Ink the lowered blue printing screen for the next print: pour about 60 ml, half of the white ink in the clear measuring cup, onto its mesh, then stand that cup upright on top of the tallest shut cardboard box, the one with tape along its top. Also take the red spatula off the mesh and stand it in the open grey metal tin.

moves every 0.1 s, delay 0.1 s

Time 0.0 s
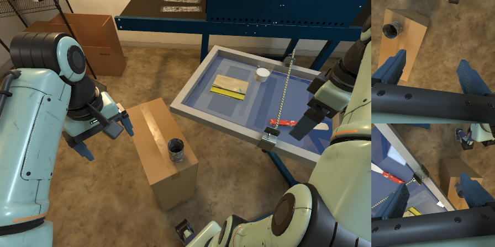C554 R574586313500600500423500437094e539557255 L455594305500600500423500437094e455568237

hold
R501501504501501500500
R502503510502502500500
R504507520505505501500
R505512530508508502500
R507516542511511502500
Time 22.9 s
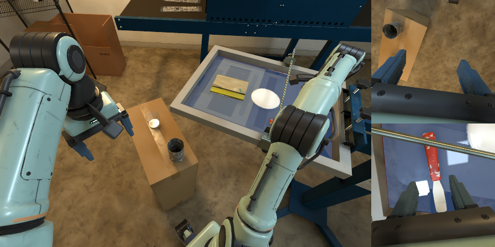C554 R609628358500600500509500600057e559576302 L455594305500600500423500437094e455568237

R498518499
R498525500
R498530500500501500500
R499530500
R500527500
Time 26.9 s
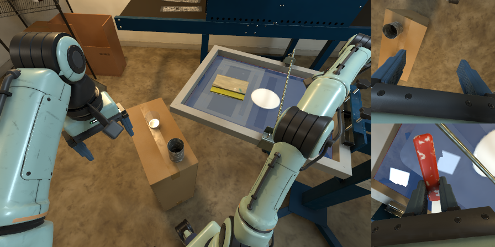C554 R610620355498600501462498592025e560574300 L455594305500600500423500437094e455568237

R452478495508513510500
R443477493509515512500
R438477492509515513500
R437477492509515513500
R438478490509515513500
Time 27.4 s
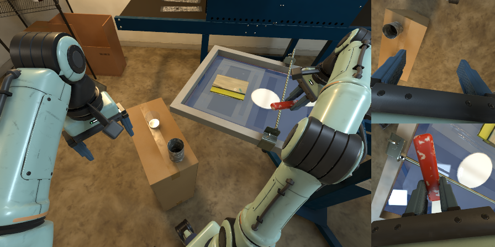C554 R586610353483597516484481597025e555563278 L455594305500600500423500437094e455568238

R438479488510515513500
R438482487510515514500
R437485488510515514500
R437489491510515514500e485497452
R436491493510514515500
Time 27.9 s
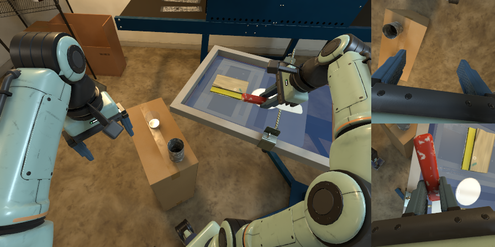C554 R557602348470588537513465593025e551559253 L455594305500600500423500437094e455568238

R434494495509514515500
R432496496509513516500
R433501498509513516500
R435506500509513517500
R439512503508513517500
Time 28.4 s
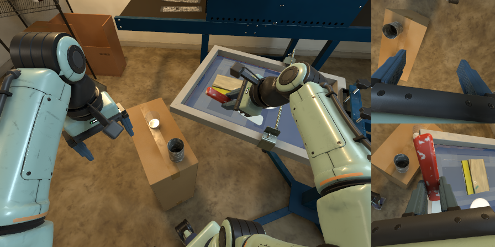C554 R527601346461573557542459581025e544560237 L455594305500600500423500437094e455568237

R443516506507513517500
R447520510507514516500
R451523514507515516500
R457528516507515515500
R462531517507516515500
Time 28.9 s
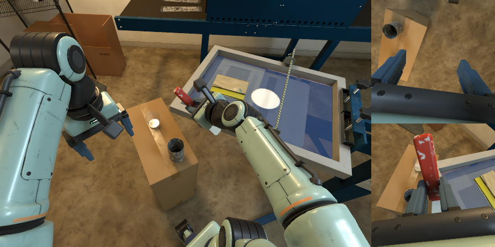C554 R501609350459555573568465564025e543560237 L455594305500600500423500437094e455568238

R469532517506517513500
R474532517506518512500
R480530516506518511500
R484528514507518510500
R489525512508519509500
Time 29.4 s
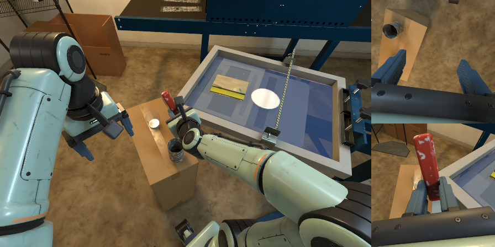C554 R489623357472540587589476540025e549559265 L455594305500600500423500437094e455568237

R492525510508520508500
R495524508508520507500
R496522506508520507500
R498519504507519505500
R499516502507517504500
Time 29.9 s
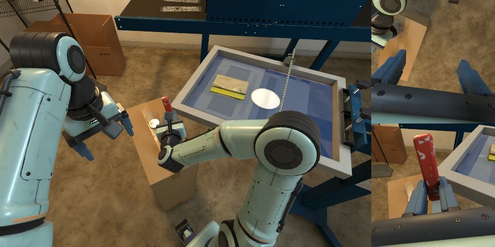C554 R485636361499526597599485505025e541570299 L455594305500600500423500437094e455568237

R500511501505512503500
R500507501504508502500
hold
R501501500501502500500
hold
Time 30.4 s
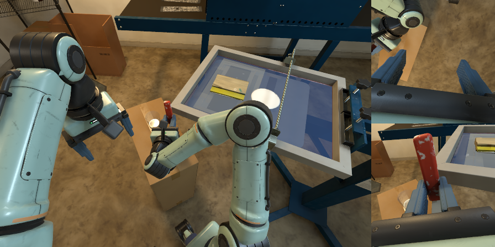C554 R485639361511521597599488492025e535577309 L455594305500600500423500437094e455568237

hold
R500500500
hold
R500505500
R501511500499500499500
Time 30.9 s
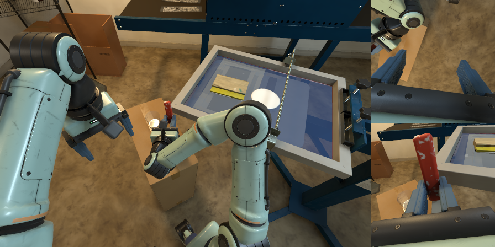C554 R485639361511521597599488491025e535578309 L455594305500600500423500437094e455568237

R501522500498500499500
R502529500497500498500
R501536500496500498500
R500539500495500498500e492526523
R500540500495500498500
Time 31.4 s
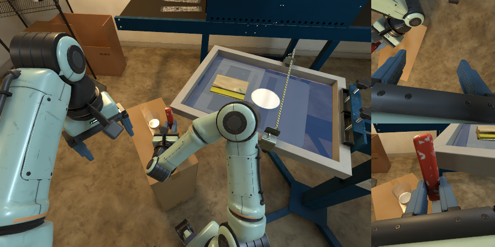C554 R486654361512526596598485492025e532586317 L455594305500600500423500437094e455568237

R501539501496500498500
R501534501496500498500
R500529500
R499523500497500499500
R499519500
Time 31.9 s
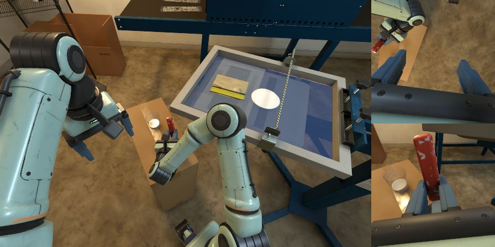C554 R486668362512531594598482493025e528596324 L455594305500600500423500437094e455568237

R500513501498500500500
R501509500499500500539
R501505500
hold
hold
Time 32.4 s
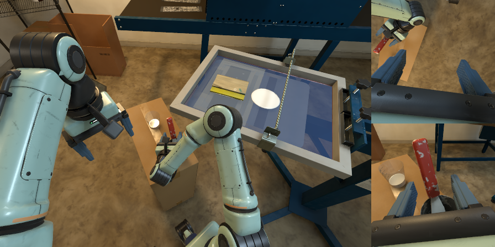C554 R486672362513532594598482493064e527599326 L455594305500600500423500437094e455568237

hold
R500498495
R499496490
R498494480
R497493473e488493494
